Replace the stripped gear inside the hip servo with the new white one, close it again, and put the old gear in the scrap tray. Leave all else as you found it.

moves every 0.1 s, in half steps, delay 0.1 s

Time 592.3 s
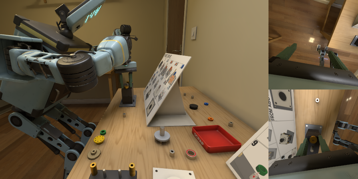C518 R492550411501600500404501472036e463517343 L490517530500600500494500400110e440496579

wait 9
R500500500500492500500
R500500500500470500500
R500500500500448500500
R500500500500440500500
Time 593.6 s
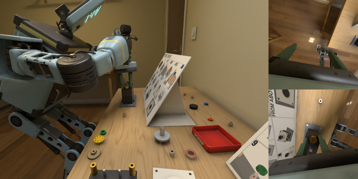C518 R492550411501600500409501458036e463517343 L490517530500600500494500400110e440496578

R500500500500438500500
R500500500500438500500
R500500500500438500500
R500500500500440500500
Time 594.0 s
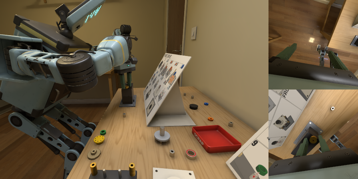C518 R492550411500600500439500421036e462516343 L490517530500600500494500400110e440496578

R500500500500440500500
R500500500500438500500
R500500500500438500500
R500500500500438500500
